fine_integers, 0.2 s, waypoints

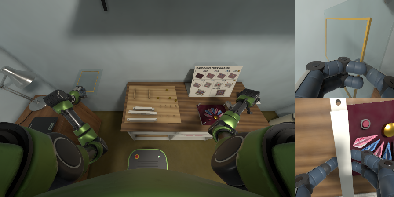R 471 -722 899, -1 4 -100, 1 100 4, 17, tips 0 -18 145, 12 16 146, -12 16 146. L 578 483 1062, 93 1 -38, -38 0 -93, 0, tips 0 24 145, 12 19 116, -12 19 116. Base. Head 0 57. Camera 119 -2 1654, 53 0 -85, 0 -100 0
47076,-72205,89856,-179,-31340,-609,1684,0,-1772,14452,1151,1619,14613,-1151,1623,14601,57755,48271,106188,-14843,14851,-9931,0,0,2383,14513,1151,1864,11567,-1152,1863,11569,0,0,0,-16,10011

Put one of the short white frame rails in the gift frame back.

47142,-72584,89635,-192,-31350,-498,182,0,-464,13964,1151,516,14217,-1151,523,14206,57746,48310,106218,-14839,14813,-9971,58,0,-102,13450,1151,2401,11440,-1152,2400,11441,0,5,-3,-8,10008
